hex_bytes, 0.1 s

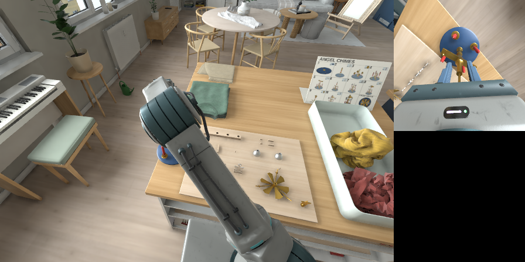R -125 611 558, -1 100 -1, -64 0 77, 36. Base. Head 10 48. Camera 782, 0 74 67, 100 0 0

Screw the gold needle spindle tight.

7F47F882580A8AB79BAB2800800800800800
